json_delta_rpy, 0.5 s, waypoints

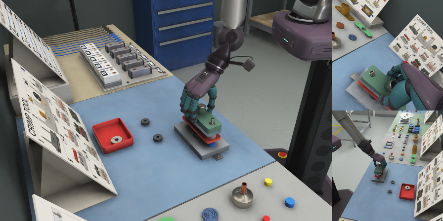R 454 263 880, -2 -1 -100, 86 52 -2, 44, tips 16 18 124, 21 77 126, 4 76 125, -12 74 122, -28 86 110. Camera 580 995 1401, -2 -83 -56, -100 5 -4

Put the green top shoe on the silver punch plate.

{"arm": {"position": {"x": 1.3, "y": -0.6, "z": 29.4}, "rotation": {"roll": 0.0, "pitch": 0.0, "yaw": -0.2}, "grip": 0.70, "thumb": {"thumb_x": 0.2, "thumb_y": -13.0, "thumb_z": -0.8}, "index": {"index_x": 0.1, "index_y": 12.4, "index_z": 0.1}, "middle": {"middle_x": -0.1, "middle_y": 12.1, "middle_z": 0.2}, "ring": {"ring_x": 0.1, "ring_y": 11.9, "ring_z": 0.2}, "little": {"little_x": -0.2, "little_y": 8.4, "little_z": -2.0}}}
